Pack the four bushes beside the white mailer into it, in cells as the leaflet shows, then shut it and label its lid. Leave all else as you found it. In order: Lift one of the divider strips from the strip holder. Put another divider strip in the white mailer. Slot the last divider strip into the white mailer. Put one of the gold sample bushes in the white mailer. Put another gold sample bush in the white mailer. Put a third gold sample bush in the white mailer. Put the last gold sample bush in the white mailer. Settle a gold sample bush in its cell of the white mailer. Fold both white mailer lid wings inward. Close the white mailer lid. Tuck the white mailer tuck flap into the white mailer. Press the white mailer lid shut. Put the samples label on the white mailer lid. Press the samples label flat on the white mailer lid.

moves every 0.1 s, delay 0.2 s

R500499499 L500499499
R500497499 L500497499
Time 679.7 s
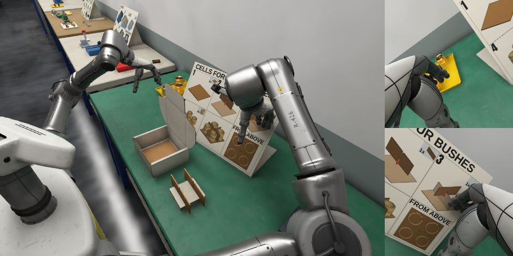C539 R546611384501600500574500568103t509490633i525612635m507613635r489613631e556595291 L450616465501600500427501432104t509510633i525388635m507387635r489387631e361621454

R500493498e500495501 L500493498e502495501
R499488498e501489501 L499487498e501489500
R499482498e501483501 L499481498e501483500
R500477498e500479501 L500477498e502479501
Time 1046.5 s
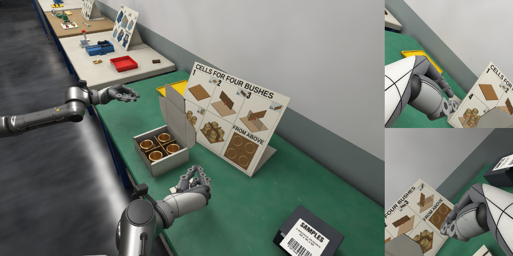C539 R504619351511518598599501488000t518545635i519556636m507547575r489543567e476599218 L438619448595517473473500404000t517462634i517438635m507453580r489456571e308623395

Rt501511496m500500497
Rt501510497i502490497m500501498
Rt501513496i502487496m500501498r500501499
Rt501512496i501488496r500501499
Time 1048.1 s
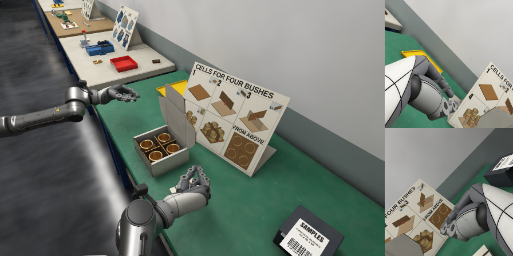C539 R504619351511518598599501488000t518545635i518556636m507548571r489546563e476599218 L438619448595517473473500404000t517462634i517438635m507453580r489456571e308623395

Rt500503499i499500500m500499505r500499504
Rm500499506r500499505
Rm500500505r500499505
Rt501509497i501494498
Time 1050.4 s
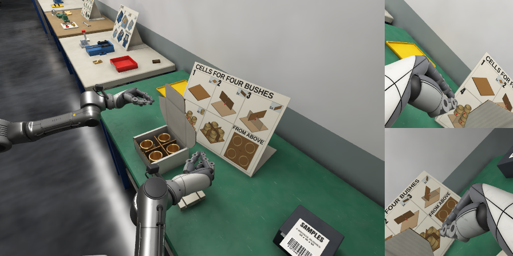C539 R508622369511518598599501488000t517542636i518554635m507547580r489544571e480608236 L457621444595517473472500404000t517458634i518442636m507453580r489456571e326627392

R492498516 L513498487501499500500t501487495i502515494m500500498r500500498
R485498509 L503498483t503476490i505525489m500500496r500500497
R481498503 L495499481t503469486i506531484r500500497
R479499500 L492499481t503471486m500500497r500500497
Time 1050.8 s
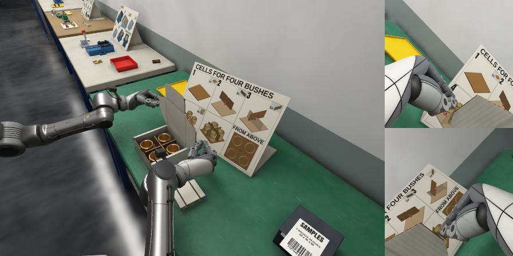C539 R509622381511518598599501488000t517542636i518554635m507547580r489544571e483610247 L468621440595517473473500404000t517457634i518445636m507453580r489456571e338629388

R475498502 L492498478t503473487i507533483m500500497r500500497
R473499503 L493498475t503473487m500500497r500500497
R474500505 L495500475t503473487m500500497r500500497
R476500507i500499500 L497500476t503473486m500500497r500499497e497505483
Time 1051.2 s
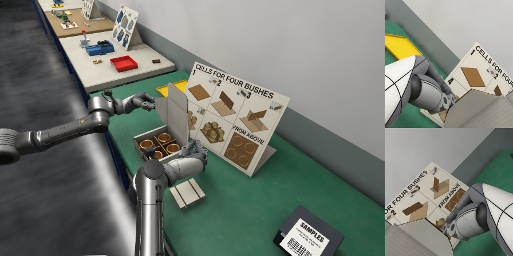C539 R502621381511518598599501489000t517544635i518556636m507547580r489544571e480613248 L466621433595517473473500404000t518452633i518443636m507453575r489456567e335631382

R478500508 L500500477t503474487i506531484m500500497r500499497
R480499508t501505498i501496499 L501499479t503474487i506532484m500500497r500499497
R486499506t501508497i502490497m500500498r500500498 L500499486t503473486i507533483m500499497r500499498
Rt501509497i502489496m500500497r500500497 Lt503473486
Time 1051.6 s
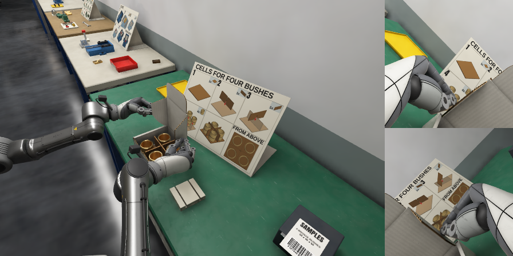C539 R492622383512518598599501488000t518545635i518557636m507547580r489544571e475618251 L464621424595517474473500404000t518453634i518443636m507453571r489455563e334634374

Rt501511496i502487495m500500496r500500497 Lt503473486r500498499
Rt501512496i501487495m500500497r500500497 L500499498t503473486m500499499
Rt501514495i502484494m500500497r500500497 Lt503473486
Rt501513495m500500497r500500497 Lt503473486
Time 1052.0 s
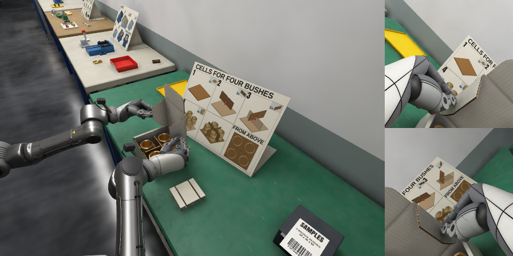C539 R489622385512518598599501488000t518546634i519557636m507547577r489544568e473619253 L464621420595517474473500404000t518452633i518443636m507452568r489454561e334635371

Rt501513495m500500497r500501497 Lt503473486
Rt501512496i502486495m500500497r500501497 L499499499t503473486
Rt501512496m500500497r500501497 Lt503473486
Rt501511496m500501497r500501498 Lt503473486
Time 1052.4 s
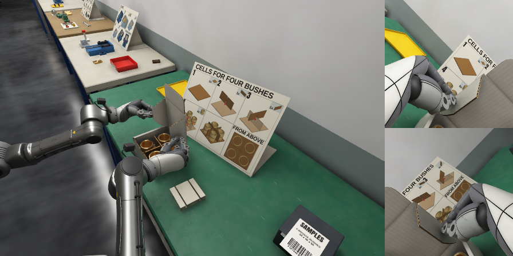C539 R489622385511518598599501488000t518546634i518557636m507547573r489544565e473619253 L465621420595517474473500404000t518452633i518443636m507451567r489453560e334635371

Rt501510497i502488496 Lt503473486
Rt501509497 Lt503473486
Rt501509497 Lt503473486
Rt501507498i502490497m500500502r500500501 Lt503473486
Rt501507498m500500503r500499502 Lt503473486
Rt501507498r500499503 Lt503473486
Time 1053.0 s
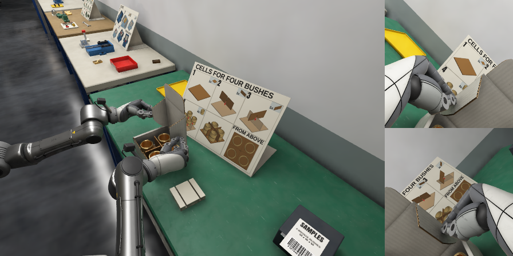C539 R489622385511518598599501488000t518546634i518557636m507548569r489546562e473619253 L464621420595517474473500404000t518452633i518443636m507451567r489453560e334635371

Rt501507498i501491497m500500502 Lt503473486
Rt501507498m500499502r500500502 Lt503473486
Rt501506498 Lt503473486
Rt500503499i500496499m500500503r500499502 Lt503473486
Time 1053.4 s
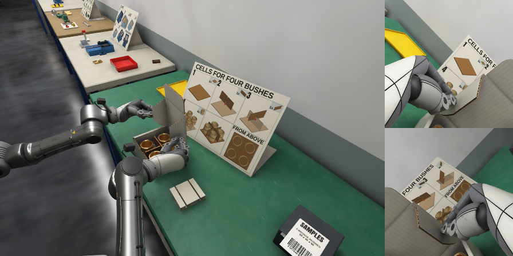C539 R489622385511518598599501488000t518546635i518557636m507548573r489545565e473619253 L464621420595517474473500404000t518452633i518443636m507451567r489453560e334635371

Rt500502499i500497499m500500504r500499503 Lt503473486
Rt501505498i501495498r500499503 Lt503473486
Rt501508497i502491497m500500501r500500501 Lt503473486
Rt501507498i501494498m500500499 Lt503473486
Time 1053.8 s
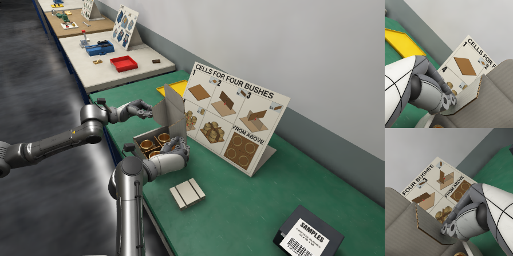C539 R489622385511518598599501488000t518545635i518557636m507547577r489544568e473619253 L464621420595517474473500404000t518452633i518443636m507451567r489453560e334635371

Rt500502500i500499500m500500501r500500501 Lt503473486
Rm500500502r500500502 Lt503473486
Rt501506499i501495499 Lt503473486
Rt501508497i501491497m500500499r500500499 Lt503473486
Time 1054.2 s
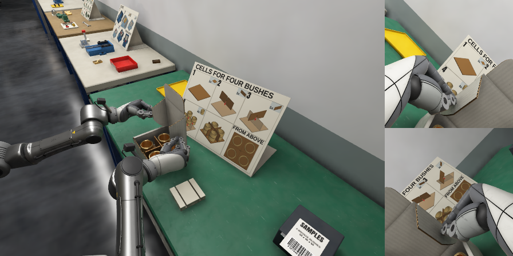C539 R489622385511518598599501488000t517544635i518557636m507547577r489544569e473619253 L464621420595517473473500404000t518452633i518443636m507451567r489453560e334635371

Rt501507498i501492498m500500498 Lt503473486
Ri501492497 Lt503473486
Rt501508497i502490497m500500498r500501498 Lt503473486
Rt501505498i501495498 Lt503473486
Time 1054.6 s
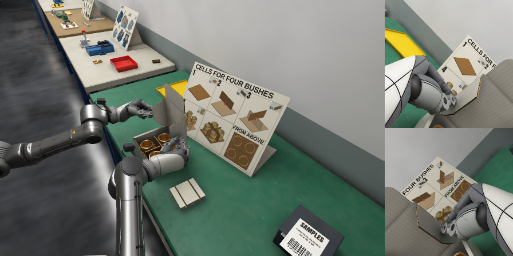C539 R489622385511518598599501488000t518546635i518557636m507547577r489544568e473619253 L464621420595517473473500404000t518452633i518443636m507451567r489453560e334635371

Rt500501500i500499500m500500501r500500501 L500499499500501500500t503473486
R502497501500494500500t499497500i499503501 L502497502500507500500t501482491i504522490m500501502r500501502
R506495503500487500500t498489500i498515502m500500503r500499503 L505495505500514500500t498503499i500500499m500501506r500501505
R509494504500482500500t498487499i498518500m500500503r500499503 L506495508500517500500t497518501i499489499m500502511r500504508
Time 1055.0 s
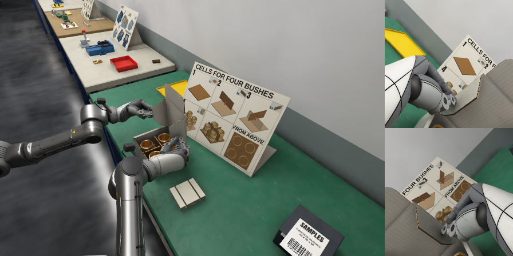C539 R489622385511518598599501489000t517544635i518557636m507547576r489544568e473619253 L465621420595517472472500404000t518452633i518443636m507451568r489453560e334634371

R510494504500481500500t497482500i499517500m500500503 L506495508500518500500t497520501i498481500m500500508r500502506
R509494503500481500500t497482499i499513498e537461494 L506494507500519500500t497520501r500501506
R508493504500482500500t498485499i500504498e538458500 L507494506500519500500t497516501m500500502r500500504
R508494505500482500500t498489499e537456505 L507494506500518501500t498512501
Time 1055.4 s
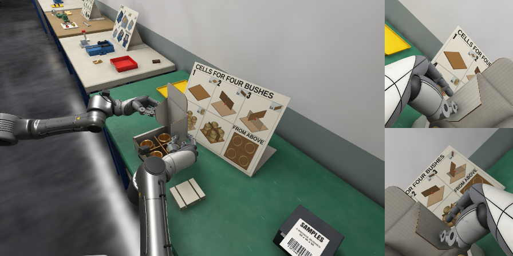C539 R492620387487518597599501513013t515531634i516574637m507547580r489543571e486608249 L468619422585516450449500414009t516467633i517430636m507453578r489456568e329624398

R509494506500482500500e532458508 L508494506500518501500t499508500
R507494506500481500500e527462509 L507493504501518501500m500500501
R504494505499481499500t500500501e522468511 L506493503501518500500t500501500
R502494504499482499500t500502501e517475511 L505494501500519500500t500499500
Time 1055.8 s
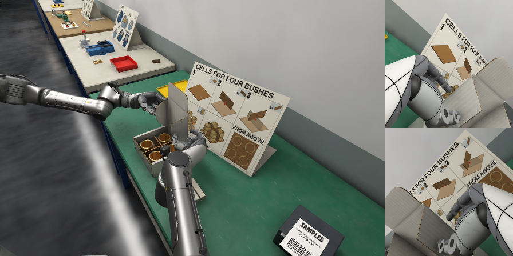C539 R495618389462517591592501538026t513519633i516576635m507547580r489543571e500591249 L471617423569516430429500430026t513481634i516424636m507453579r489456572e331600427

R501494505500482500500t501504501e512482512 L504494500500519501500t501497500
R500494505500482500500t501505501 L504494499501519501500t501496500
R500494506499482500500t500501500 L505494497501519501500t501495500
R500494506499482500500t500505499i500495499m500500499r500501499e499508514 L505494496501519500500t500496500i500504499r500500499
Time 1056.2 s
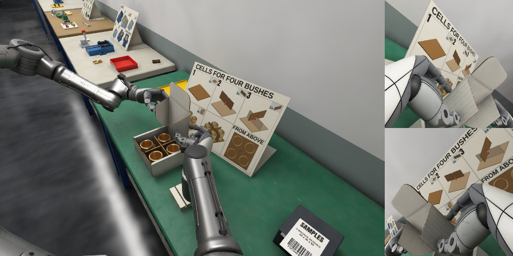C539 R495616391442517580581500559026t513519634i516576635m507547580r489543571e507581253 L472616424552515416415500448026t513481634i516424636m507453580r489456572e346575441

R500494506500482499500t501510498i501490498m500500496r500500497e495516516 L505495496501519500500t500490499i501510498m500500497r500500497
R499496505500482499500t501511498i501490498r500500497e495517520 L505495495500519500500t501488498i502513497
R498495505501483499500t500504500i501497500m500500496r500500497 L505495494501519500500t500492499i501510498m500500496r500500497
R493495500503488495500t499502500i500498500m500500497r500500497 L498496491504513495500t500497499i500505499m500500497r500500497
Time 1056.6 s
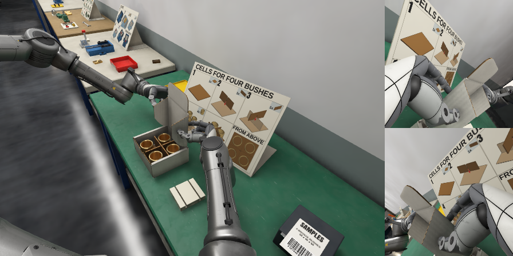C539 R494614393421518559560501580017t515526633i517571634m507547578r489543569e507583258 L473613424525516405403501475016t515474634i517430635m507453578r489456570e364566440

R488497494507495489500i500501501m500500497r500500497 L490498488508506489500t499500500i499501500m500500497r500500497
R484499491510500485500t500498501i499508502m500499504r500500504 L484499486510501486500i500499501m500500497r500500497
R483500491510501484500m500499504 L484500486510500485500t500501500i500498501r500499498
R485502491510500485500t500498501m500499504 L486502488509500485500t500502501m499500500r500499500
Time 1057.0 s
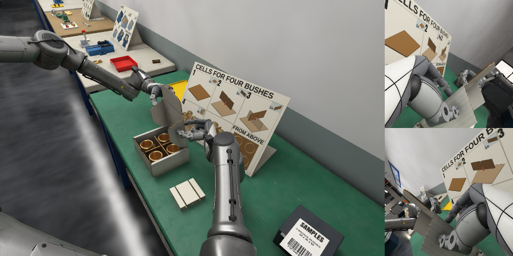C539 R492613392416524548547490587014t515527634i517569634m507547574r489543566e505587261 L472613421513522403401511490011t515471633i517435634m507453574r489456566e372566437

R487504492510500486500m500501502 L487504490509500485500m499500502r500500502
R486505492510500486500i500500499 L487505490510500485500i499499501m500500503r500500503
R485505492510500485500e486517493 L487506491510500485500t499502500m500500503
R485506492510500485500m500500501e484518494 L487507491509500485500m500500503r500500502
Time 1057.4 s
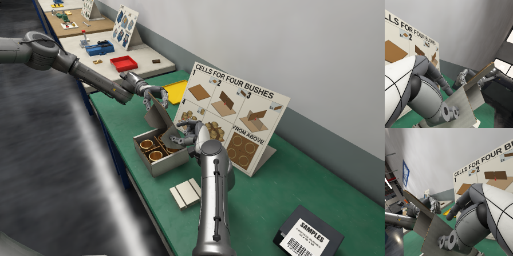C539 R486615388423534553543467584021t514524635i516576636m507546579r489543571e500593256 L466615417519533407406534493013t515473634i517433635m507453574r489456566e363568439

R487507493510500485500t500501499e482520495 L488508491509500485500t501497500i500496500m500501504r500501504
R487509493510500486500e480523496 L488508491509500485500t500500501i500493500m500500502
R488509494510500486500e480522497 L489509492509500485500t500501501i500492500m500500503
R492506496507500491500 L493506494506500490500t500503501
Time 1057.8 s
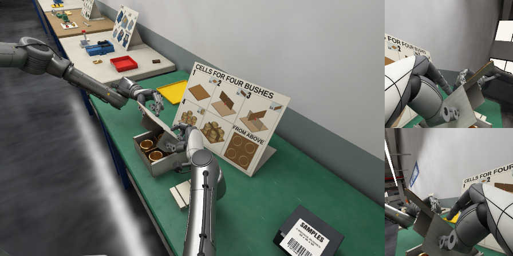C539 R481618385431543559533447578020t514525634i517576635m507547580r489543571e494600252 L461618414527541413416554499014t515472634i517430636m507454578r489456570e356573440

L497502497t500503500
L499500499
Lt500502500
Lt500502500
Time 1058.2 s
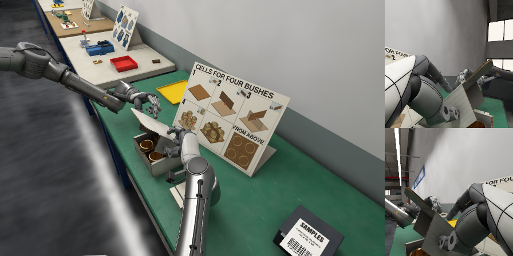C539 R479621384436545562527438573020t514525634i517576635m507547580r489543571e488606250 L459621412532544416422563503019t514474634i517424636m507453581r489457571e352577439

R499499499t500500501 Lt500502500
R503498496 L497500499500501501500t499506500i500496500
R509495492501500498500 L495501500499501502500t499510500i500492500
R518489489504502494500 L494501500499501503500t498514499i500490500
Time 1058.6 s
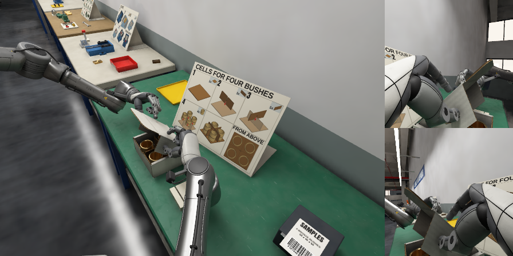C539 R479621383436545562527438574020t514525634i517576635m507547580r489543571e488606250 L459621412532544416422563503021t514476634i517424636m507453581r489457571e352577439

R524482489506503490500 L494502500499501504500t498516499i500489500
R520475491508504487500 L493501500499501504500t499508500i500489500
R509470495509505486500e501496493 L493501501499501503500t500502500i500491499
R493465500510505485500e503494493 L494501501499501502500
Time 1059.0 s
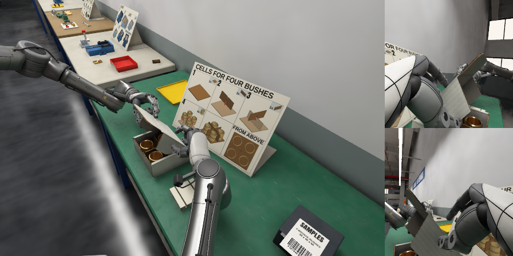C539 R488615380443548567523431569020t514525635i517576635m507547580r489543571e488605247 L457622413528544415419559504044t512492633i516411636m507453581r489457571e352576439

R479461505510505485500e507489494 L495500500499500502500t500498500i500501500
R471461508510505485500e513484497 L496501498497496500500
R469464511510505485500e520477501 L497502496494492497500i500505500
R467475515510505485500e525473510 L497503495493490495500i500505500
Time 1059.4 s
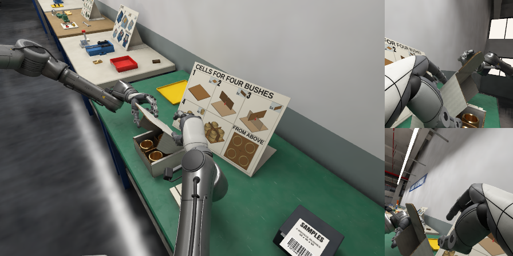C539 R485601381458549577511419558020t514525635i517576635m507547580r489543571e489602243 L455622413527543414417556503047t512491634i516403635m507453581r489457571e351575440

R466487519510505486500e526472520 L497503494492489494500
R469498519509505488500e520482525 L498503494492488494500i500505501
R475504516507504490500e511493524 L498503494492488495500
R484504509504502494500e505500515 L498502493492489495500i500505501
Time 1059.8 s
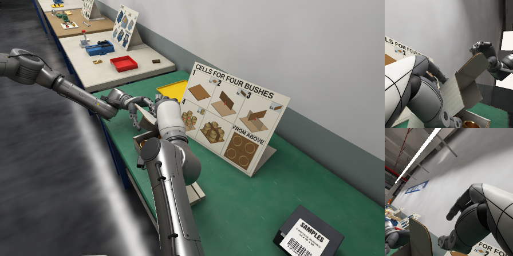C539 R472593388474544586497411545020t514525635i517576635m507547580r489543571e500589246 L455623411541532415422561485045t512491634i516405635m507453581r489457571e344582438

L499502493492489494500i500505500
L500502492492488494500i500505500
L500501492493489495500
L500501495495492497500
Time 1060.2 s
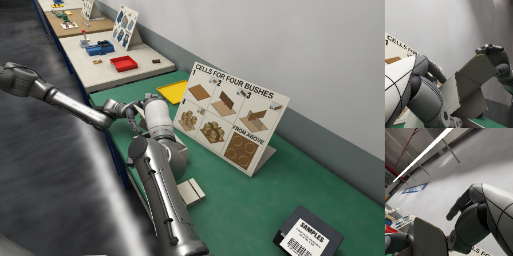C539 R467594391480542589491409541020t514525635i517576635m507547580r489543571e503587252 L456624409557519420431564466044t512491634i516407636m507453581r489457571e337593432

hold
hold
Li501503500
Rt501503499
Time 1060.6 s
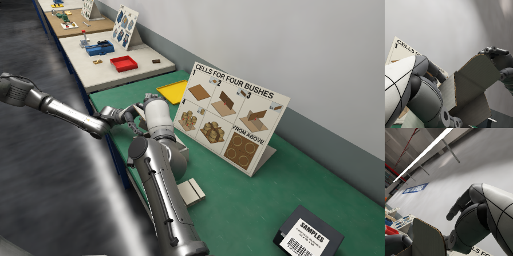C539 R467594391480542589491409541020t514525635i517576635m507547580r489543571e503587252 L456624408564512424437564457044t512491634i516408636m507453581r489457571e333600427

R497501498t501507499i500497500
R494503497t501506500 Li500502500
R492505495i500497500
R490506494t500503500i499497500
R489508493t501504500i500497500
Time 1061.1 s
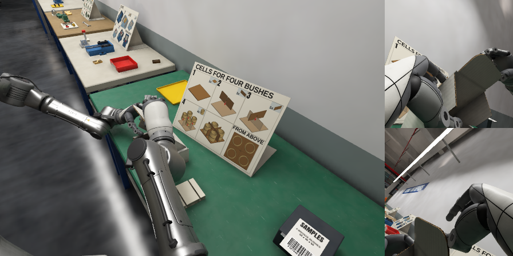C539 R466595391480542589491409541013t515531634i517574635m507547580r489543571e503588252 L457624408564512424437564456044t512491634i517409636m507453581r489457571e333600427

R489508493t501504500i500496500 Li500499500
R488509493500503500500t500503500i500496500 Li500497500
R487510493500506500500t501504500i500496500
R488511493500508500500i500496500
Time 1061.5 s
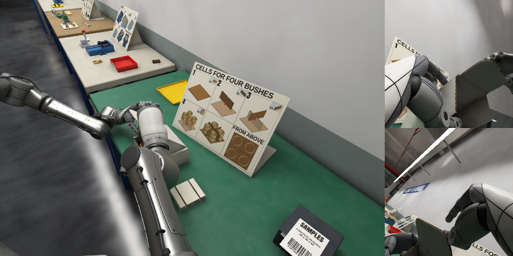C539 R462599388480542589492409541006t516535634i517570635m507547580r489543571e501590250 L456624408564512424437564457043t512491634i517410636m507453581r489457571e333600427

R489513494500509500500t500503500i500496500
R489514495500509500500t500503500i500496500
R491516496500509500500t500503500i500496500 Lt501496501
R493517497500509500500t500502500i500496500
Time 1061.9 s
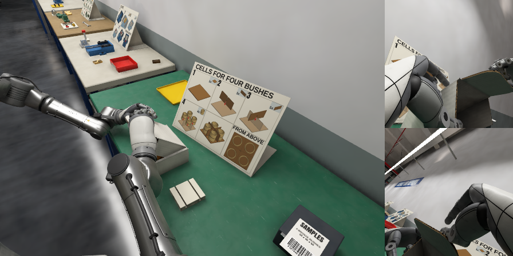C539 R459604386490542590496409542000t517541634i517565635m507547580r489543571e500591249 L457624407564512424437564457047t511494634i517407636m507453581r489457571e333600427

R495517499500509500500t500502501i500495500 Lt501494501
R498518500500509500500t500501501i500495500 Lt501493500
R500518502500509500500t500500501i501495500
R503517504500509499500 Lt501493500
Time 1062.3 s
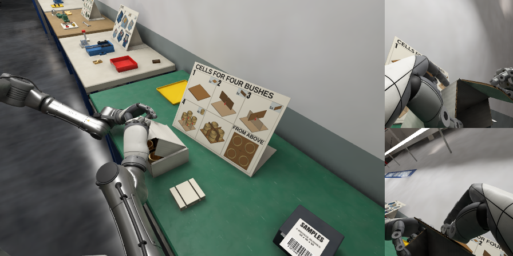C539 R457611385502542591502409542000t518547634i517561636m507547580r489543571e496597250 L456624408564512424437564457048t511494634i517407636m507453581r489457571e333600427

R505516505500509500500t500502499i502491497m500500499r500500499 Lt501493500
R508515507500509500500t500506498i502485495m500500497r500500497 Lt501493500
R509513507500508500500t500509497i502482494m500500496 L499499500500501500500
R506509505500506500500t501509497i503483494r500500497 L499499502504505502500
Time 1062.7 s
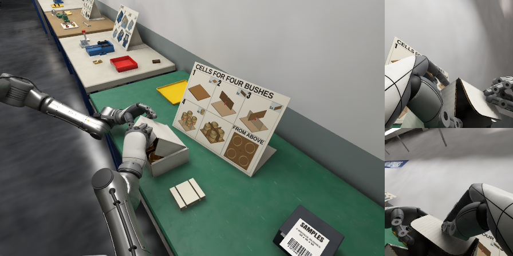C539 R459617386513542590507409541000t519551633i518562637m507547580r489543570e491604251 L456624407564512424437564457045t512492634i517407636m507453581r489457571e333600427

Rt501510496i503484494m500500497r500500497 L499499504508510504500t500499500
R501501500t501511496m500500497r500500497 L499498506510513505500t499503500
R500500499t501511496i502484494m500500497r500500497 L498498506511514506500t499504500
R499500498t501511496m500500497r500501497 L498497506511514506500t499504500
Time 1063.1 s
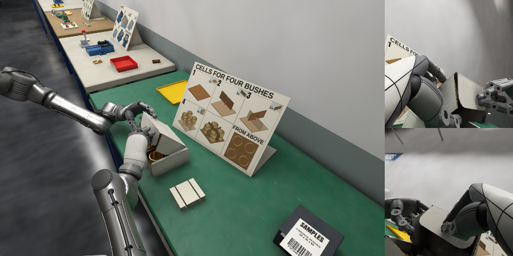C539 R461620388519542589509409541000t518549634i518559636m507547575r489544566e487608252 L456624408557519420432565467040t513486634i517407636m507453581r489457571e336596430

R499500498t501511496m500500497r500501497 L499496505511514506500
R499500498t501511496m500500497r500501497 L499496505511514506500
R498500498t501511496m500500497r500501498 L500496505511514506500i499502500
Rt501511496m500501497 L500496505511514505500i499503500
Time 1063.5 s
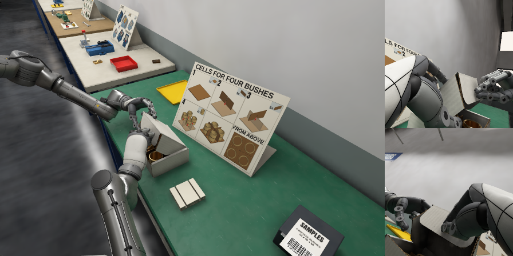C539 R460620388519542589509409541000t518549634i517559636m507547571r489544563e487608252 L455624411538536415422562491045t512490634i517405636m507453581r489457571e344584437

R498500499t501511496r500502499 L501495505511513505500i500504500
R498500499t501511496m500501499 L501495504512513506500i500505500
R498500499t501511496m500501499 L501495504512513506500
R498500499t501511496 L501495504511513506500i500505500
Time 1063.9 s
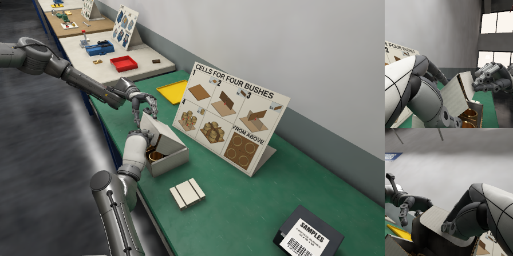C539 R460621387519542589510409541000t518549634i517559636m507548568r489546561e486608251 L454623414518551416418555516045t512491634i516405635m507453581r489457571e354573440

R497500498t501511496 L501496503511513505500
R496504497t501511496 L498499500510509500500i501506500e517486498
R495509497t501511496 L494504496509504494500
R494512497t501511496 L492508495508501490500
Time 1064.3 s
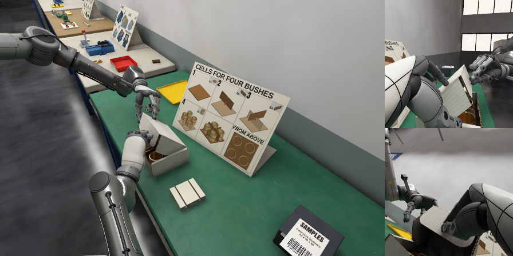C539 R459621387519542589510409541000t518549634i517559636m507549568r489547560e486609251 L455622416500565424420545539045t512491634i516406635m507453581r489457571e365564440

R494512497t501511495 L491509495507500489500
R496513497t501511495 L492509496507500489500
R497512498t501511495 L493509496507500489500i501506500
R498511498t501512496 L494509496506500490500
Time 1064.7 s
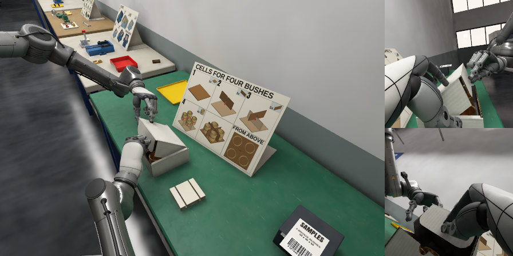C539 R457626385519542589509409541000t518548634i518558636m507549567r489547560e482611249 L452626414508572431427551545045t512491634i516406635m507453581r489457571e362563441

R498509499t501512496 L495509496506500491500
R498507499t501512496 L496507496505500492500i501507501
R498506499t501512496 L495507497505500492500
R499504500t501512496 L496505498i501507501
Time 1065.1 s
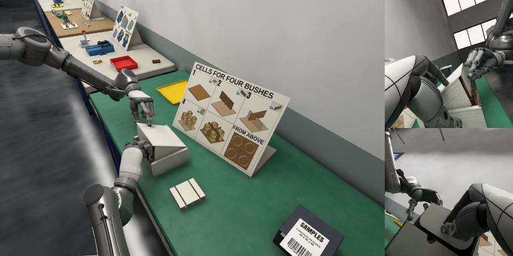C539 R456631385519542589510409541000t518547634i518558636m507549567r489547560e480613249 L451629413518576438434556550045t512491634i516406635m507453581r489457571e356566442

Rt501513495 L497503499502500498500
R500499500t501513495
Rt501513495
Rt501513495 L499501498i502508500
